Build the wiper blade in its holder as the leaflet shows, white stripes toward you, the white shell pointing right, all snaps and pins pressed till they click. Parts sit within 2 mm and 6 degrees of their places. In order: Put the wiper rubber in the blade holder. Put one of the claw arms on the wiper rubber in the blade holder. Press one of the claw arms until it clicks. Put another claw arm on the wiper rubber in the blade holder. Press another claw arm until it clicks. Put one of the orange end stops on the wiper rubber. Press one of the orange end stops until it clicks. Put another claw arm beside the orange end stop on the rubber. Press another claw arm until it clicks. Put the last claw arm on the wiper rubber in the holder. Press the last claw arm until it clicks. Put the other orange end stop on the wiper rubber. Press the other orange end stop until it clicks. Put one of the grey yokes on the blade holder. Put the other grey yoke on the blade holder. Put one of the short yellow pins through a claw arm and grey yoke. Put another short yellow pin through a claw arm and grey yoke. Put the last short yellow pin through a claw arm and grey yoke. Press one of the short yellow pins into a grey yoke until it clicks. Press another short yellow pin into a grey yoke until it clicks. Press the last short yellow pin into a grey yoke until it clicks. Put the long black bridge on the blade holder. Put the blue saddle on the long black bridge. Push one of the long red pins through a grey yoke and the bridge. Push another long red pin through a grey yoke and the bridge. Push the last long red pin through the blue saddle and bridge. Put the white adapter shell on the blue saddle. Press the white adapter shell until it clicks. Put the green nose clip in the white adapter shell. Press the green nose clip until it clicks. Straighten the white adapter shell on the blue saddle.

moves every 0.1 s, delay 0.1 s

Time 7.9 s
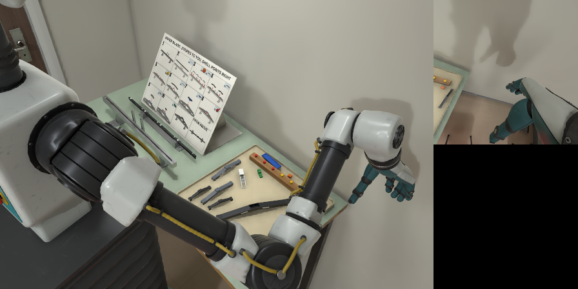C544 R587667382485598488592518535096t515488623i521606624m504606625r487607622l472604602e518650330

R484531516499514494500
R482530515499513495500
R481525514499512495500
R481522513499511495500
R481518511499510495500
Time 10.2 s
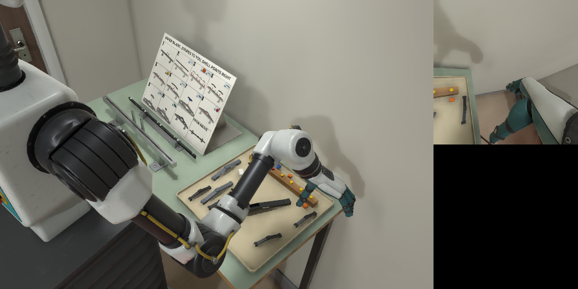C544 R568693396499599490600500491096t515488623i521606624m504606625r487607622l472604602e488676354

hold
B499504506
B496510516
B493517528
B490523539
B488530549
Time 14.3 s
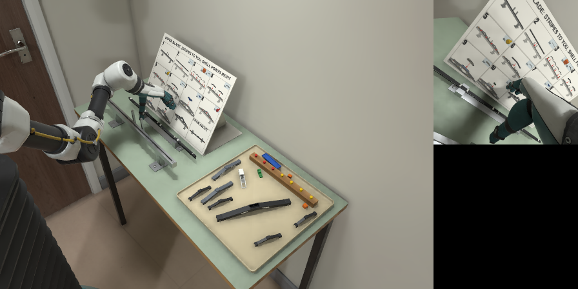C544 R443709515507599492577500564096t515488623i521606624m504606625r487607622l472604602e406666424

hold
R499498499500499500500
Ri501500500r500492501l500499501
Ri502500500m501500500r500462496l502480507
Ri502500500m502500500r502438471l505448498
Rr502448450l507438471
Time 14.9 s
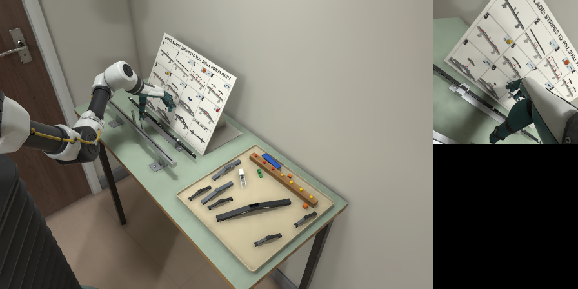C544 R443709516507599492576500565096t515488623i523605624m505606625r487579621l473590608e406666424

Rr503476452l505461452
Rl502488465
Rl500501484
hold
R499499499t500511501i500485501m500488500r500500499l500501497
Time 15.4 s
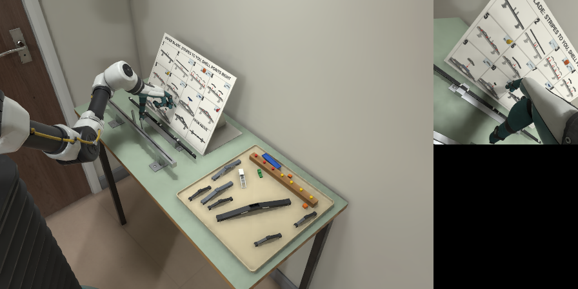C544 R443709516507599492576500565096t515488623i523606624m506606625r490540567l479539562e406666424

R499501499t500512501
R500504498t500513501i501488500m500488500
R501508498500501500500t500512500i501489500m500488500
R502510497t500512500i500488500m500488500
R501511498t500511500i500488500m500488500
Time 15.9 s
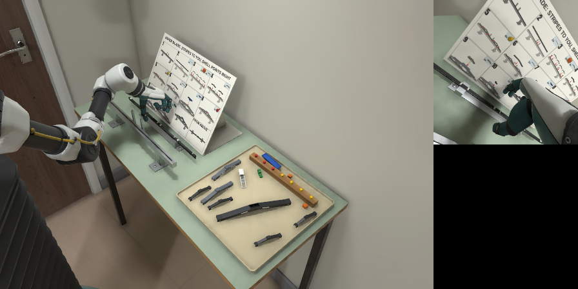C544 R444712515507599492577500564066t515506625i524585626m506588625r490540566l478539560e406666424

R501511498t500511500i500488500m500488500
R500512498t500510500i500488500m500488500
R500511498501501500500t500510500i500489500m500488500
R500512498t500510500i500494500m500490500
R500511499t500509500i500496500m500495500
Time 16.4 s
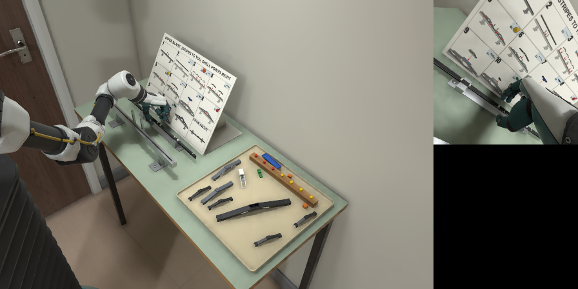C544 R444718515506599492577500564030t515522625i524566626m506569626r490540566l478539560e406667424

R499508499t500504500m501497500
R499503499
R499500499t500506498i499496499m500495499r500500499l501500499
Rt500502500i500500499m500499500r499500500l501500500
Ri500501500
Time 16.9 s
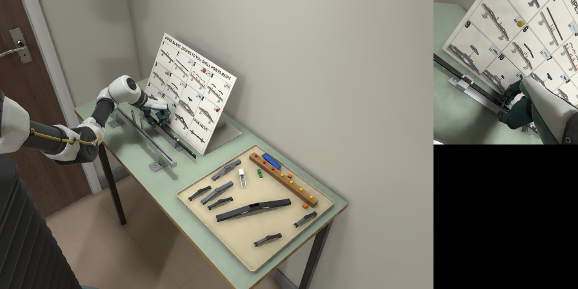C544 R444722515506599492577500563016t515531624i523562625m506562625r490540565l479539560e405667424

Rm500502500r500500501
Rt500504500i500497501m500495500
Rt500506500i500495500
Ri500494500m500495500
Rt500505500i500494500m500495500
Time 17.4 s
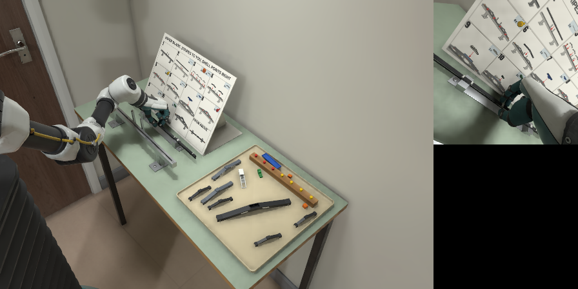C544 R444722515506599492577500563010t515534625i524560626m506559625r490540566l479539560e405667424

Rt500505500i500494500m500495500
Rt500505500i500494500m500494500
Rt500504499i499498499m500498499
Rt501508497i499496498m499497498r500501498l500500498
Rt501513495i498495497m499495496r500500497l500500497
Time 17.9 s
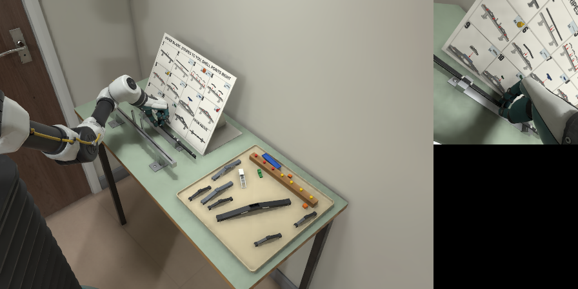C544 R444722515506600492577500563004t515536625i524555626m507555626r490540566l479539560e405667424

Rr500500497
Rt501511496i499494498r500500497l501500497
Rr500500497
R500496499r500500497l501501498
R499493499r500500497l500500498
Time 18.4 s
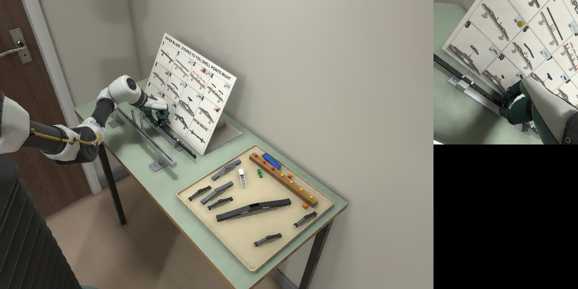C544 R444722515506599492577500563003t515538624i524555626m506556625r490540562l479539556e405667424

R499488499
R498480498r500501497l500500498
R498472498
R496462497
R494456495r499501499l500501499
